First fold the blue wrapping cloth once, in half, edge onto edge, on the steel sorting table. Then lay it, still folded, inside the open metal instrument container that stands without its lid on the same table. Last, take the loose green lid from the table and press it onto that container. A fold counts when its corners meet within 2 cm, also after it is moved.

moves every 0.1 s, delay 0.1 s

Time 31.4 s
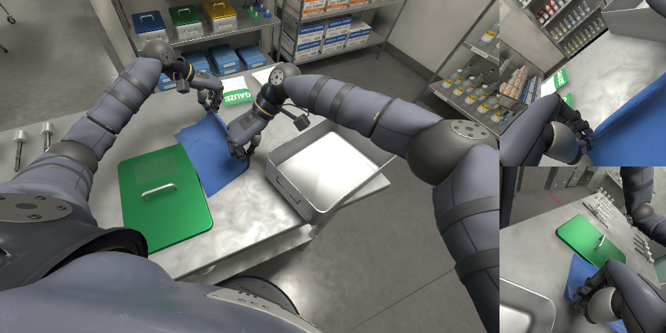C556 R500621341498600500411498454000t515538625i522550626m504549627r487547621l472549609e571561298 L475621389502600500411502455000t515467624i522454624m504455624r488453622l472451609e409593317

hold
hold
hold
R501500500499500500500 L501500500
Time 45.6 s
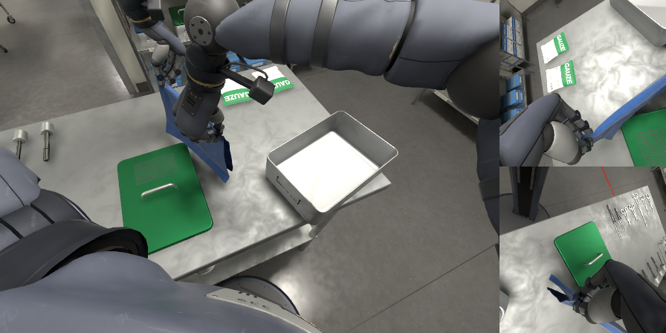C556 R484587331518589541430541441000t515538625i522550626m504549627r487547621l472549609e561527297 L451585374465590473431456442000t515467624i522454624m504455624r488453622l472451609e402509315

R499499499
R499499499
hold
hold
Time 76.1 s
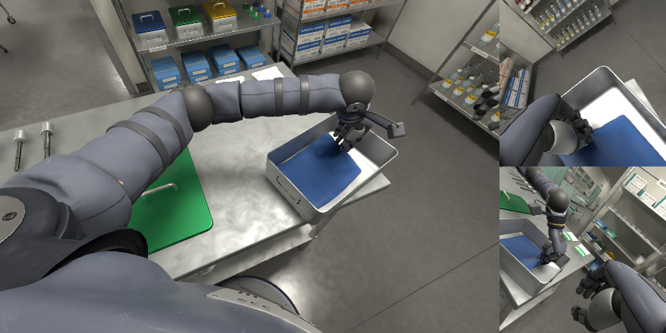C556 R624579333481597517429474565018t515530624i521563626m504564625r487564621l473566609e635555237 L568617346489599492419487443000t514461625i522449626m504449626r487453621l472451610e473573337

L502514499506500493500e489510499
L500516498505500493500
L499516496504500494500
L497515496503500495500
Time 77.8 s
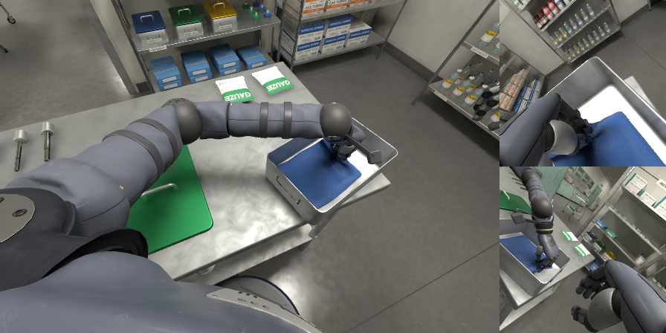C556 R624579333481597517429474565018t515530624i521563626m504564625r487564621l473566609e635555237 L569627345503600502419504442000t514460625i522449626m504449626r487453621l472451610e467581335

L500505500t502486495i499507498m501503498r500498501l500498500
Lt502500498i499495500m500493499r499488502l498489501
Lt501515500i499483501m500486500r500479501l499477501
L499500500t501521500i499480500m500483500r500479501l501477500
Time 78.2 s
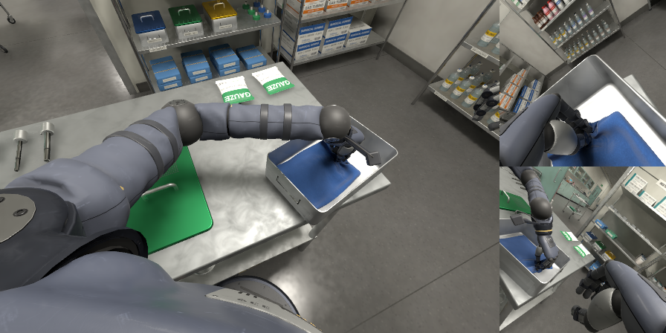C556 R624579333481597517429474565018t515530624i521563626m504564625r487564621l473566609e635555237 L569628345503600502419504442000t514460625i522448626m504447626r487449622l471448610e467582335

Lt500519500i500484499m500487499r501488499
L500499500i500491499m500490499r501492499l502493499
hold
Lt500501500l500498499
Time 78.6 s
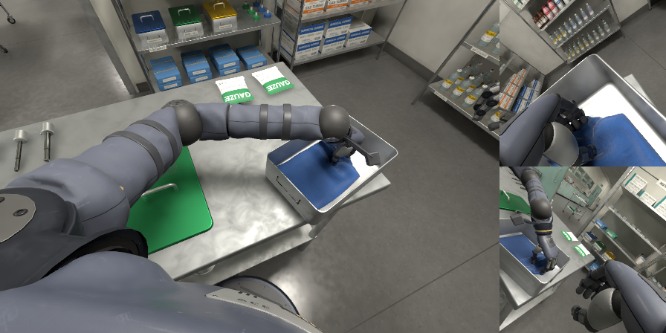C556 R624578333481597517429474565018t515530624i521563626m504564625r487564621l473566609e635555237 L569628345503600502419504442037t515480624i521428625m504429625r487428622l472425610e466582335

hold
hold
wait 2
L500489499
L500477499
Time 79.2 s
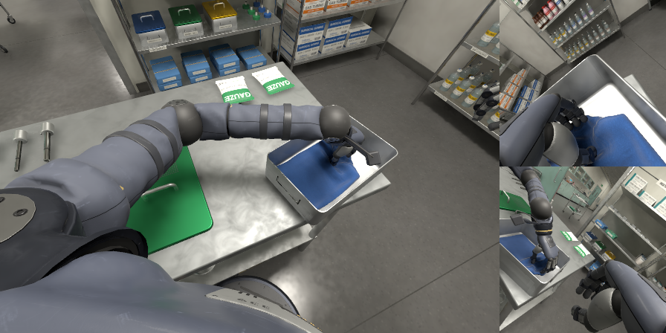C556 R624579333481597517429474565018t515530624i521563626m504564625r487564621l473566609e635555237 L569628345503600502419504442041t515481624i521426625m504425625r488425622l472423609e467582335

L500466500
L499461500
L498458500
L494459499e498477508
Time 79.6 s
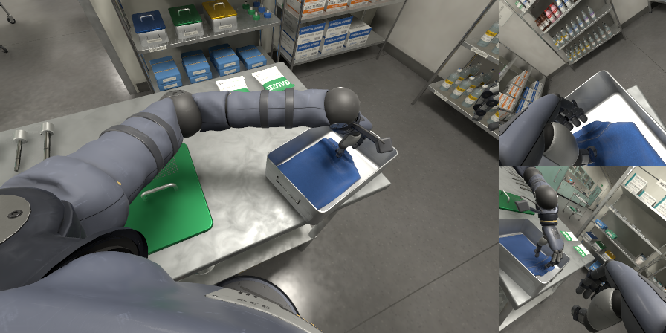C556 R624579333481597517429474565018t515530624i521563626m504564625r487564621l473566609e635555237 L569615345503600502419504442041t515481624i521426625m504425625r488425622l472423609e467577337

L485462497500502501500
L474467495499503501500
L463474493499504501500
L456480491499505501500
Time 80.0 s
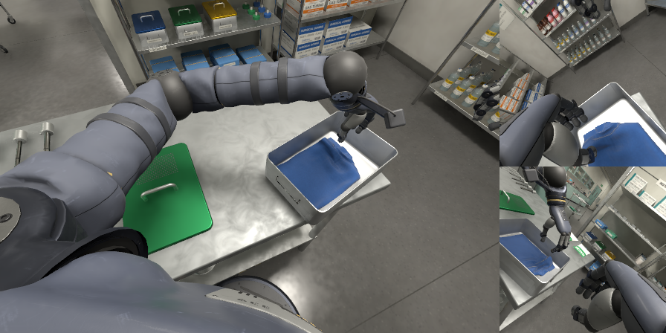C556 R624579333480597517429474565018t515530624i521563626m504564625r487564621l473566609e635555237 L563599344503600502417503444041t515481624i521426625m504425625r488425622l472423609e462568340

L454483491499505502500
L457485491499505502500
L466488492499504502500
L476491494499503501500
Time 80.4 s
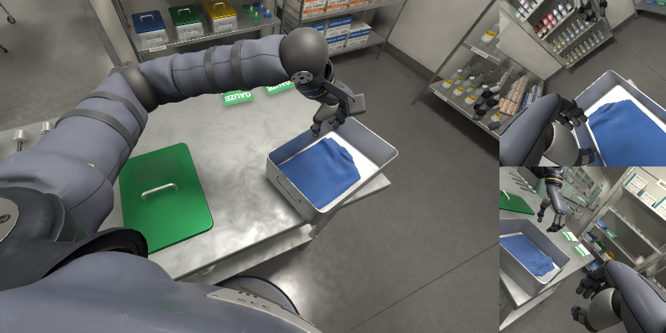C556 R624578333480597517429474565018t515530624i521563626m504564625r487564621l473566609e635555237 L544591340501600501414501450041t515481624i521426625m504425625r488425622l472423609e446566342

L487495497499502501500
hold
hold
hold
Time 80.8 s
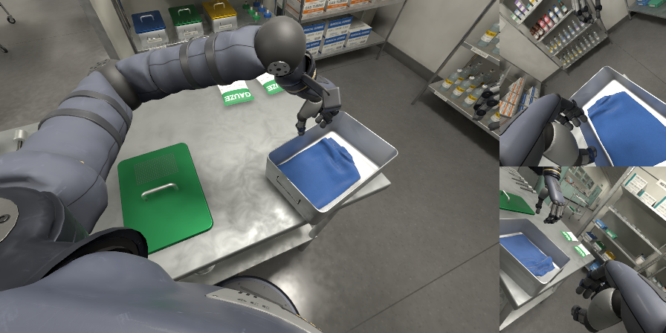C556 R624578333481597517429474565018t515530624i521563626m504564625r487564621l473566609e635555237 L537589339500600500412500452041t515481624i521426625m504425625r488425622l472423609e440564341

R494507508
R488514518498500499500
R482521527497500498500
R478524532497500497500
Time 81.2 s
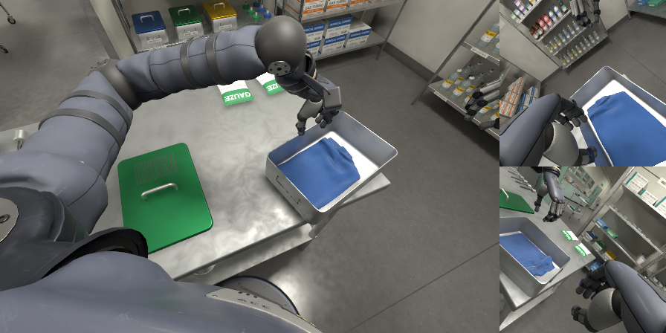C556 R622581336481597516429475566018t515530624i521563626m504564625r487564621l473566609e634556240 L537589339500600500412500452041t515481624i521426625m504425625r488425622l472423609e440564342

R477527533496500497500
R478526532496500497500 L500500500
R478526532497500497500
R477526533497500497500
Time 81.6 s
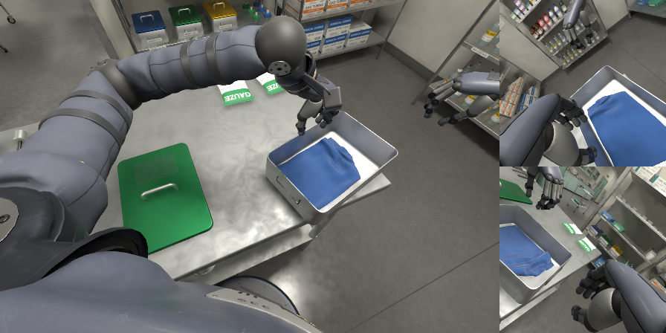C556 R613592350485598510428482567018t515530624i521563626m504564625r487564621l473566609e629559254 L538589339500600500412500452041t515481624i521426625m504425625r488425622l472423609e440564341

R477527533497500497500
R478525531497500497500
R482521526497500498500
R486515520498500498500
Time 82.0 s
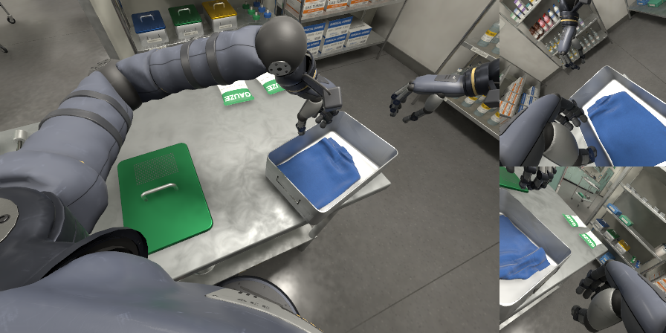C556 R603604363488599505427488567018t515530624i521563626m504564625r487564621l473566609e618561269 L538589339500600500412500452041t515481624i521426625m504425625r488425622l472423609e440564341

R492508511
R498503503
hold
hold
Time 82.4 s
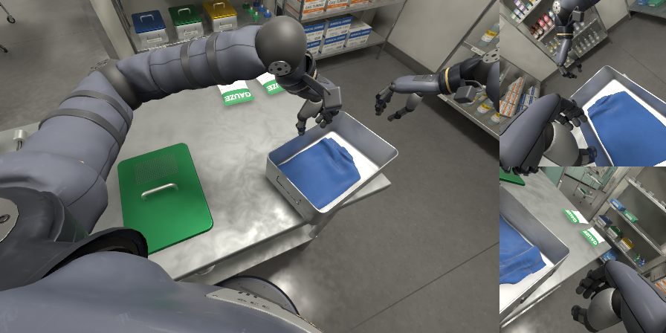C556 R600608369490599503427491567018t515530624i521563626m504564625r487564621l473566609e612562276 L538589339500600500412500452041t515481624i521426625m504425625r488425622l472423609e440564341

L510504503500499499500t500499500i500501500r500502500l500502500
L521508506500498499500t501494499i500503499m500501500r500504500l500505500
L531512508501497499500t500496500i500504500m500503500l500504500
L537513510502496498500t500496500i500504500m500505500r500505500l500505500e531503501
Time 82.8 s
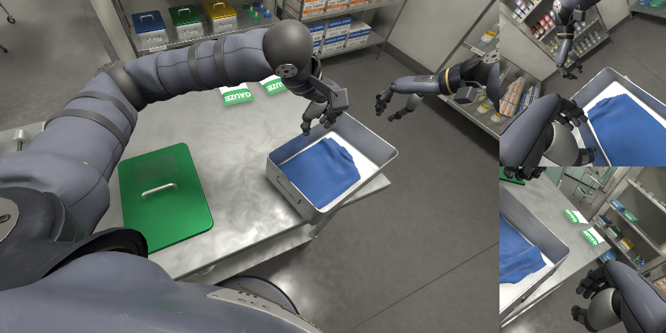C556 R600608369490599503427491567018t515530624i521563626m504564625r487564621l473566609e612562276 L542591340500600500413500451038t515480624i521427625m504426625r488427622l472425609e444566341

L539515510501496498500t500497500i500504500l500504500
L538515510501496498500t500497500i500505500m500504500r500505500l500505500
L536517510501496498500t500497500i500504500m500504500r500504500l500504500
L534520509502496498500t500497500i500504500m500504500r500504500l500504500
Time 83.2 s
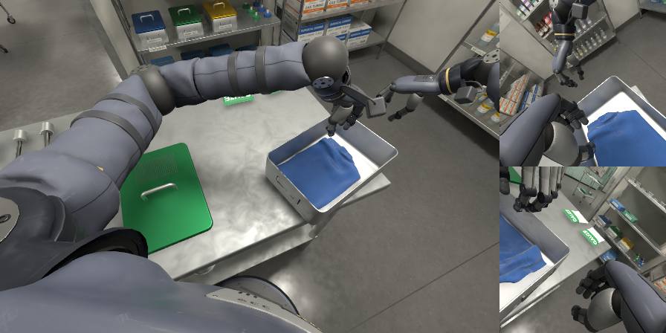C556 R600608369490599503427491567018t515530624i521563626m504564625r487564621l473566609e612562276 L558597344502600501416503446028t515475624i521433625m504431625r488433622l472431609e458567341

L528525507t500497500i500503500m500504500
L522529505501498499500t500496500m500504500
L514533504t500499500m501500500
L507536502t500494499i500504500m500501500
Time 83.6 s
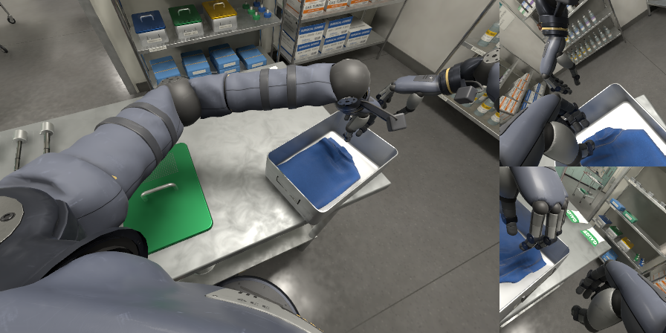C556 R600608369490599503427491567018t515530624i521563626m504564625r487564621l473566609e612562276 L570607348504600503418504443020t515471624i521437625m504436625r488437622l472435609e468572338

L503534500t500499500i500501500e500513495
L501529500t500495499i500502499m500502500
L501522500t499501501i500498500m500501500
L501518500
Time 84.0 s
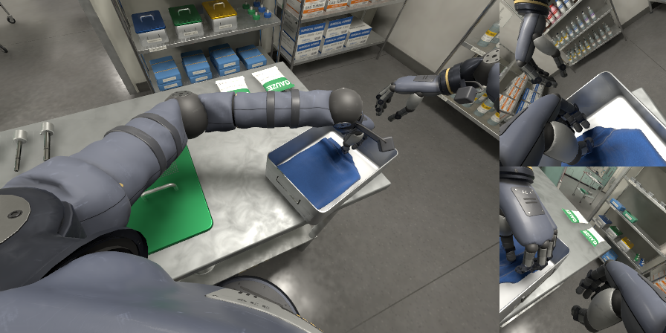C556 R600608369490599503427491567018t515530624i521563626m504564625r487564621l473566609e612562276 L573621348504600503418505442015t516468624i521439625m504437625r488437622l472435609e470578336

L500515500t500502501
L499513499t500501500
L499507500
hold
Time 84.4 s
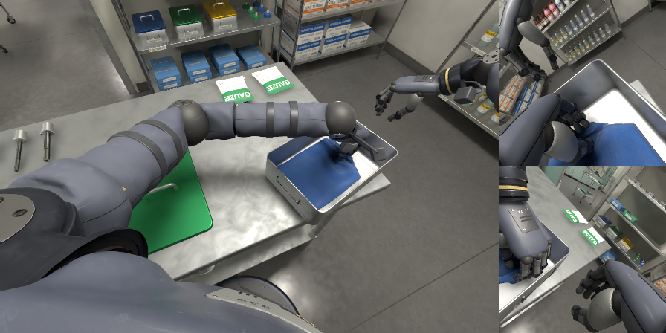C556 R600608369490599503427491567018t515530624i521563626m504564625r487564621l473566609e612562276 L573628348504600503418505442017t515469625i521437625m504438625r488437622l472435609e470582334

L500500500
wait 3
L500501500
L500503500
L500505500
L500507500
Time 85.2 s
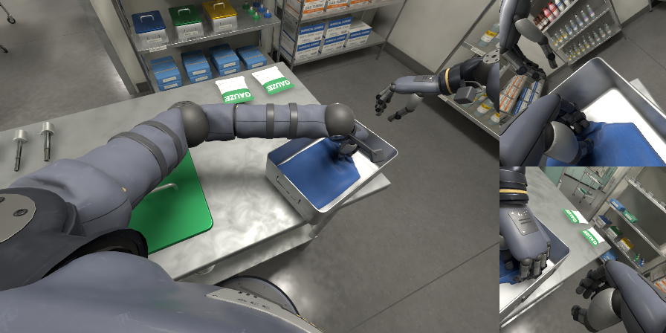C556 R600608369490599503427491567018t515530624i521563626m504564625r487564621l473566609e612562276 L573629348504600503418505442017t515469624i521437625m504438625r488437622l472435609e470582334

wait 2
Lt501501500
hold
Lt502501501
Lt501497501i500505500m500505500r500505500l500505500
hold
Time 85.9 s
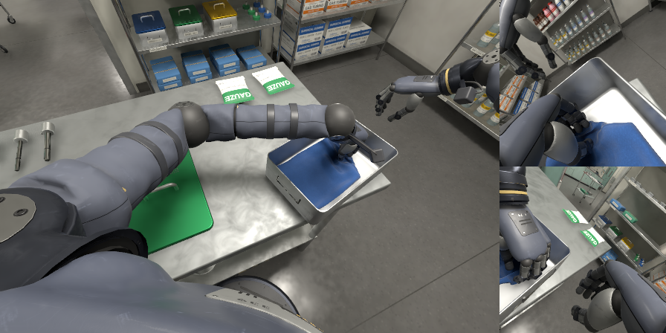C556 R600608369490599503427491567018t515530624i521563626m504564625r487564621l473566609e612562276 L573629348504600503418505442017t514469624i521437625m504438625r488437622l472435609e470583334

Lt501495500i500505500m500505500r500505500l500505500
Lt501495500i500505500m500505500r500505500l500505500
Lt500495500i500505500m500505500r500505500l500505500
Lt500496500i500506500m500505500r500506500l501505500
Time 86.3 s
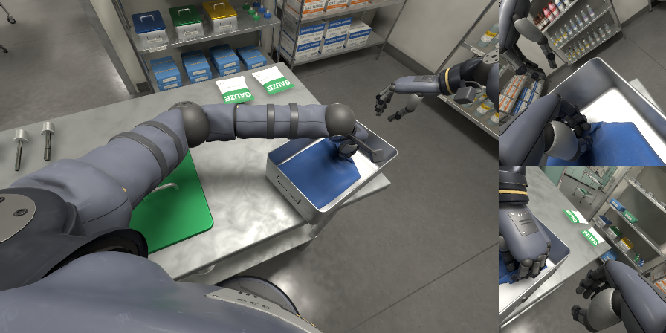C556 R600608369490599503427491567018t515530624i521563626m504564625r487564621l473566609e612562276 L573629348504600503418505442005t515464624i521443626m504444625r488443622l472441609e470583334

L500507501t500496500i500506500m500505500r500506500l501505500
Lt500496500i500506499m500505500r500506500l500505500
L499508501500500500500t500499500l500505500
L499508501t501493498i499506498m500503499
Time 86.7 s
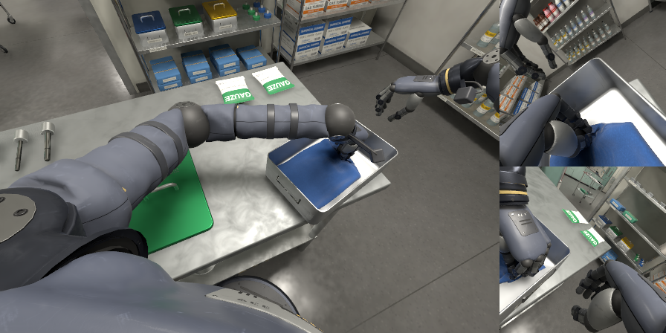C556 R600608369490599503427491567018t515530624i521563626m504564625r487564621l473566609e612562276 L573629348504600503418505442000t515462625i521448626m504449626r488450622l472448609e470583334

Lt502487496i499509497m501504498
L499507500t502484494i499511496m501505497
hold
hold
L498497501500500499500t502484495
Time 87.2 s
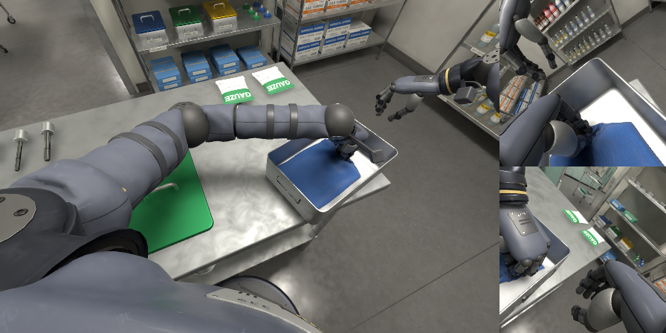C556 R600608369490599503427491567018t515530624i521563626m504564625r487564621l473566609e612562276 L573629348505600503418506443000t514461625i522449626m504450626r488452622l472451609e470583334

L498487501501500498500
L499477501503500497500
L498472500503500496500
L499470499504500494500
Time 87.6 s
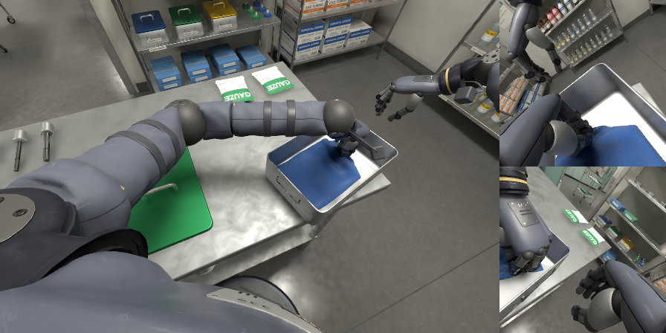C556 R600608369490599503427491567018t515530624i521563626m504564625r487564621l473566609e612562276 L572624348507600505419509443000t515461625i522449626m504450626r488453622l472451609e468581335

L501469500505500493500
L502473500505500493500
L502478501504500494500e496494503
L501488500503500496500e498495502
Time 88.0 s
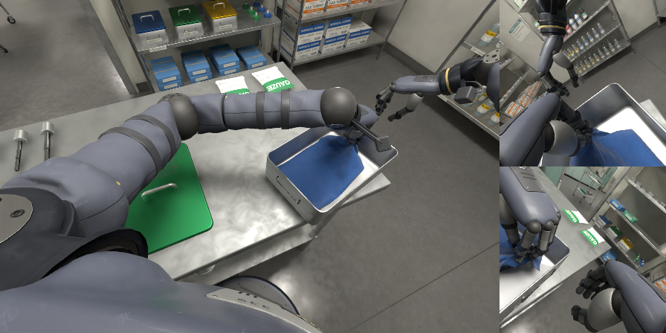C556 R600608369490599503427491567018t515530624i521563626m504564625r487564621l473566609e612562276 L573611349517598511420520444000t515461625i522449626m504450626r488453622l472451609e465579336

hold
L500500499500500500500
hold
hold
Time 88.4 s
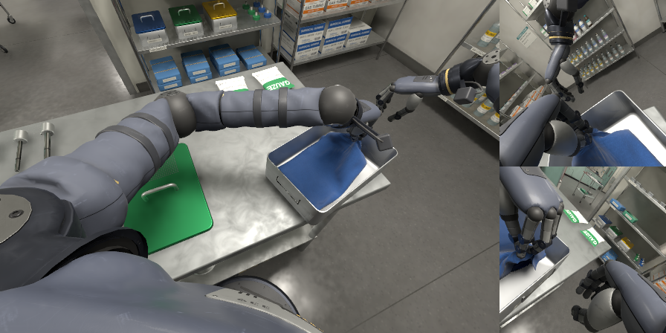C556 R600608369490599503427491567018t515530624i521563626m504564625r487564621l473566609e612562276 L574608349520597514421524444000t515461625i522449626m504450626r488453622l472451609e464578337

hold
hold
L496495494
L492490488
L489487485
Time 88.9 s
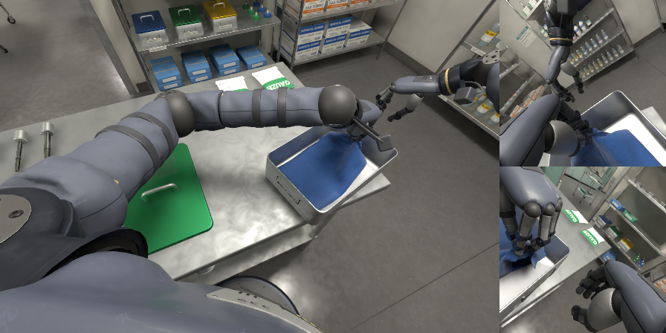C556 R600609369490599503427491567018t515530624i521563626m504564625r487564621l473566609e612562276 L572607347520597514421524444000t515461625i522449626m504450626r488453622l472451609e464578337

L489487484
L489486483
L489487484
L490488485
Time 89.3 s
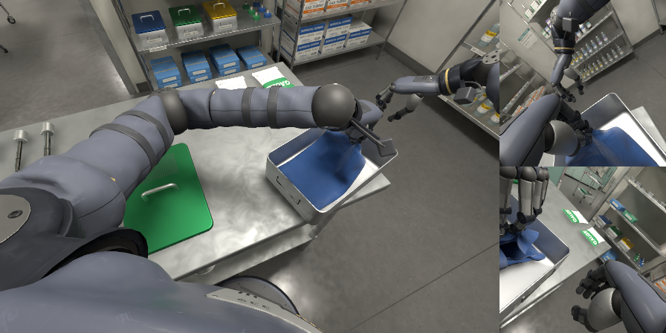C556 R600608369490599503427491567018t515530624i521563626m504564625r487564621l473566609e612562276 L568601340520597514421524444000t515461625i522449626m504450626r488453622l472451609e461577338

L492490487
L495494492
hold
hold
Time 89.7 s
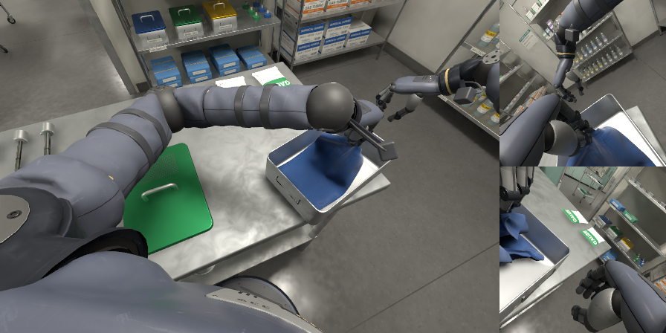C556 R600608369490599503427491567018t515530624i521563626m504564625r487564621l473566609e612562276 L565598336520597514421524444000t515461625i522449626m504450626r488453622l472451609e460576338

hold
hold
hold
hold
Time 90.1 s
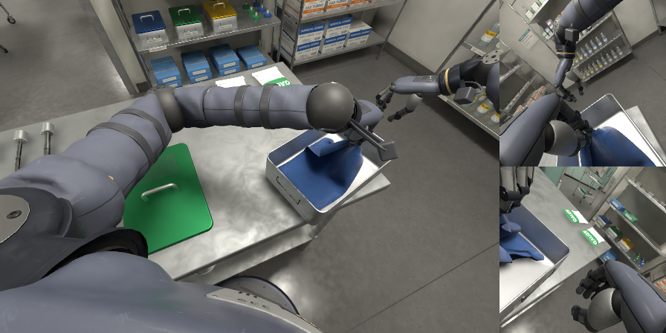C556 R600608369490599503427491567018t515530624i521563626m504564625r487564621l473566609e612562276 L565598336520597514421524444000t515461625i522449626m504450626r488453622l472451609e460576338

L505504506501500499500
L510509512502500497500
L512512515502500496500e501505498
L513512517503500496500
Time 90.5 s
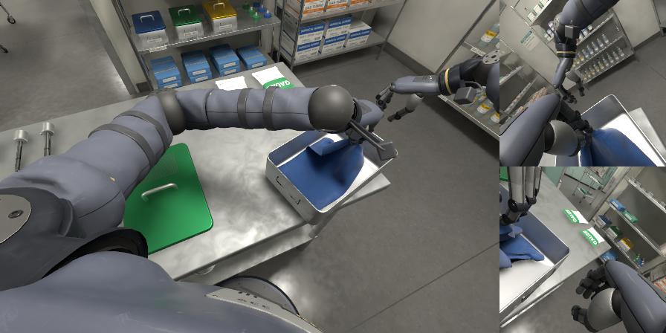C556 R600608369490599503427491567018t515530624i521563626m504564625r487564621l473566609e612562276 L568601339522596515421527444000t515461625i522449626m504450626r488453622l472451609e460577338

L513512517504500496500
L511514516503500496500
L509514515503500495500
L508513513504500494500
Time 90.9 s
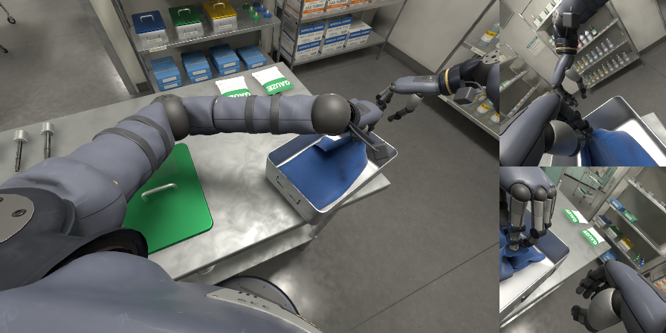C556 R600608369490599503427491567018t515530624i521563626m504564625r487564621l473566609e612562276 L573606347527594519423534446000t515461625i522449626m504450626r488453622l472451609e461580337

L507513511504500495500
L505511509503500496500
L503507505
L501502502
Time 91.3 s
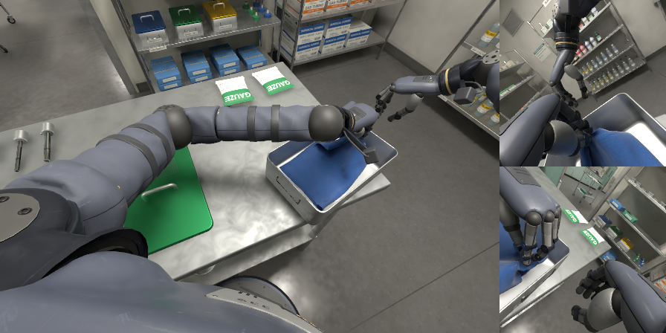C556 R600609369490599503427491567018t515530624i521563626m504564625r487564621l473566609e612562276 L576611351534591524425541448000t515461625i522449626m504450626r488453622l472451609e461585334

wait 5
L500499499
hold
hold
hold
L498506499
L496512497
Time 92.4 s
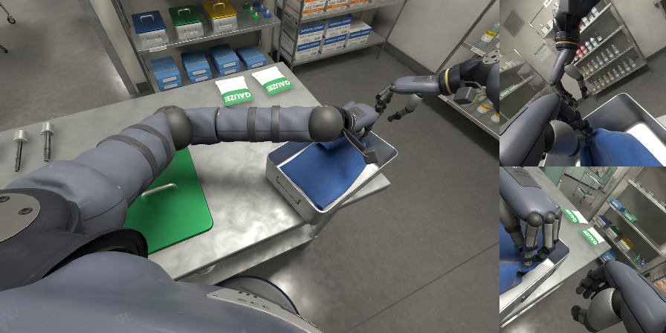C556 R600609369490599503427491567018t515530624i521563626m504564625r487564621l473566609e612562276 L576611351534591524426541448000t515461625i522449626m504450626r488453622l472451609e461585334

L495515495
L494514494e494507497
L493514494e493507497
L493513493e493508496
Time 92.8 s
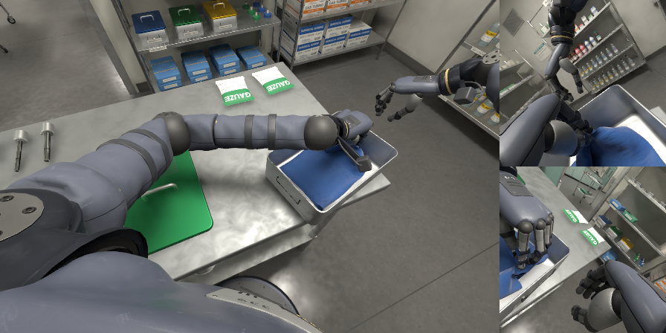C556 R600608369490599503427491567018t515530624i521563626m504564625r487564621l473566609e612562276 L574616349534591524426541448000t515461625i522449626m504450626r488453622l472451609e459589333

L492512492e492508496
L491512492e491508496
L491511493e491508496
L492509494e492507496
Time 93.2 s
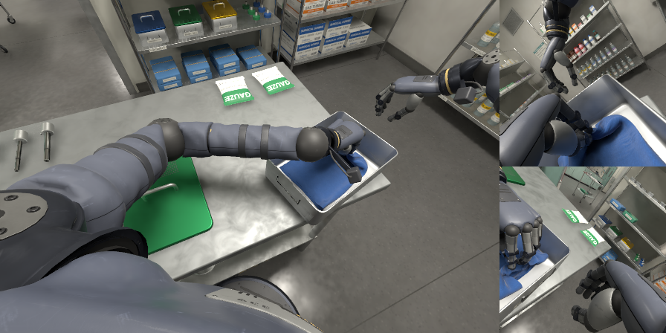C556 R600608369490599503427491567018t515530624i521563626m504564625r487564621l473566609e612562276 L571622346534591524426541448000t515461625i522449626m504450626r488453622l472451609e456592331

L495505496e495504498
L498501498e498501500
Le499500500
hold
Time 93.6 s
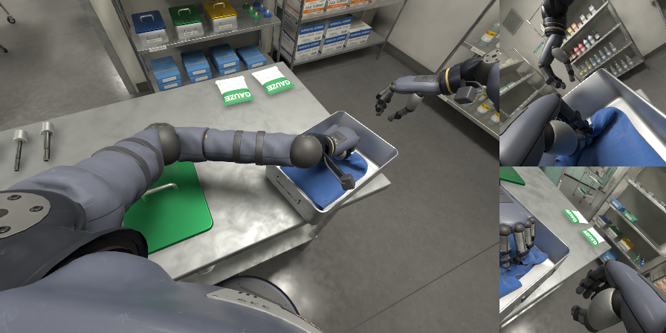C556 R600608369490599503427491567018t515530624i521563626m504564625r487564621l473566609e612562276 L569624344534591524426541448000t515461625i522449626m504450626r488453622l472451609e454594330

hold
L499500500499500501500t501489496i498506497m500502498r500498500l500497500
L498500500499500502500t501495498i498501499m500499499r500495500l500495500
L498500500498499502500t501505500i499490501m500491500r500488500l499488501
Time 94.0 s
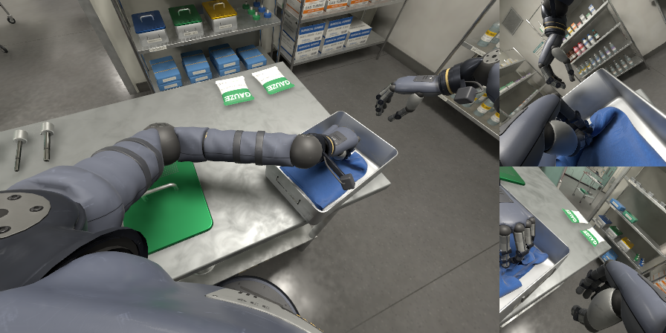C556 R600608369490599503427491567018t515530624i521563626m504564625r487564621l473566609e612562276 L569624344533591523425541447000t514461625i522449626m504450626r488452622l473451609e454593330

L499500499498500503500t501500500i500493501m500496500r500494500l500494500
L499499499498500503500t502508499i500487499m500489500r500492499l500493500
L498499500498500503500t500501500i500495499m500498500r500498500l501498499
L499499500498500503500t500508500i500488499m500492500r500491500l500493500
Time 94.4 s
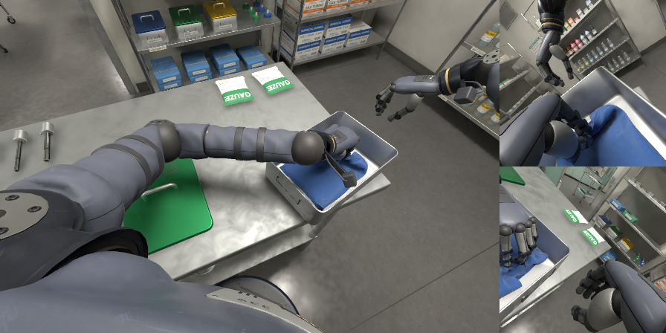C556 R600608369490599503427491567018t515530624i521563626m504564625r487564621l473566609e612562276 L568624344530593521424536446006t515464625i521444627m504442625r488443622l472441609e454592331

L499498501497500504500t500503500i500496500m500498500r500496500l500495500
L500498501497500504500t500508500i500492500m500492500r500491500l500491500
L501498501497500504500t500503500i500499500m500498500r500497500l500496500
L501498501497500504500t500508500i500493500m500492500r500493500l500492500
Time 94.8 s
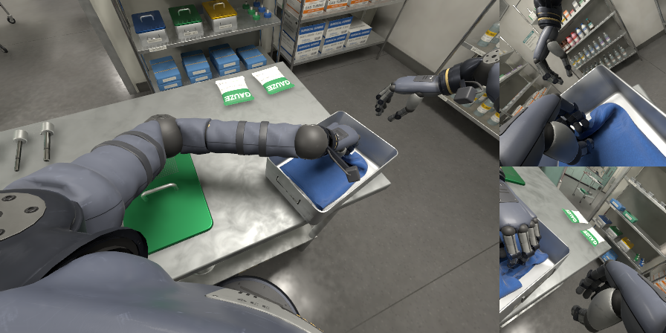C556 R600608369490599503427491567018t515530624i521563626m504564625r487564621l473566609e612562276 L567624345525595518422530445021t515471624i521435626m504435625r488435621l472433609e456589333

L500497502497500505500t500503500i500498500m500497500r500498500l500497500e506488506
L500498502496500505500t500507500i500493500m500492500r500493500l500492500
L500498501496500505500t500502500i500498500m500498500r500497500l500498500
L500499502496500505500t500506500i500494500m500495500r500494500l500494500
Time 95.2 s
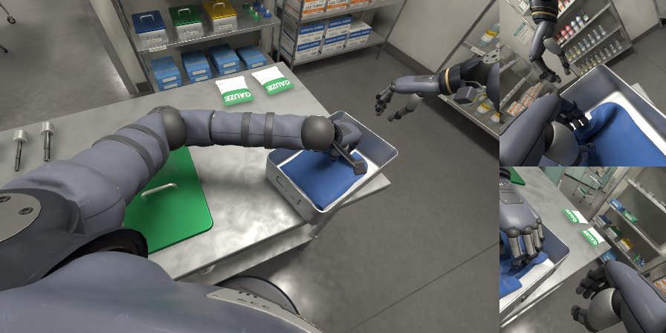C556 R600608369490599503427491567018t515530624i521563626m504564625r487564621l473566609e612562276 L567623345518598513420522444033t515477625i521429626m504429625r488429622l472426609e458585335

L501498504496500505500
L502498506495500507500m500497500
L502497507495500508500
L502497507495500508500
